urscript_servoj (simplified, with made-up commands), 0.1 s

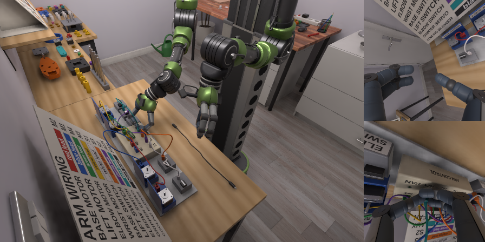R joints -41 -2 76 -60 -58 -39, 501 20 862, 57 33 -75, -53 85 -3, 0, tips 0 -7 129, 12 0 128, -12 12 131. L joints 7 -17 129 -2 -97 45, 444 334 1067, 57 55 -61, -29 -56 -77, 37, tips 0 27 129, 12 -26 131, -12 -27 130. Torso joints 795. Base. Camera 721 608 1502, -43 -57 -70, -81 59 2
right: servoj([-0.7242, -0.0363, 1.3226, -1.0419, -1.0109, -0.6784])
right: rq_move(255)
right: set_thumb([0.000, -0.007, 0.129])
right: set_index([0.012, 0.000, 0.128])
right: set_middle([-0.012, 0.012, 0.131])
left: servoj([0.1169, -0.2977, 2.2476, -0.0265, -1.6907, 0.7848])
left: rq_move(180)
left: set_thumb([0.000, 0.027, 0.129])
left: set_index([0.012, -0.026, 0.131])
left: set_middle([-0.012, -0.027, 0.130])
set_torso([0.795])
set_base([0.000, 0.000, 0.0000])

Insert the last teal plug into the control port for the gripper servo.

right: servoj([-0.7241, -0.0364, 1.3233, -1.0411, -1.0108, -0.6789])
right: set_thumb([0.000, -0.009, 0.129])
right: set_index([0.012, 0.002, 0.128])
right: set_middle([-0.012, 0.014, 0.131])
left: servoj([0.1170, -0.2971, 2.2478, -0.0262, -1.6918, 0.7847])
left: rq_move(181)
left: set_index([0.012, -0.026, 0.130])
set_base([0.000, 0.000, -0.0001])
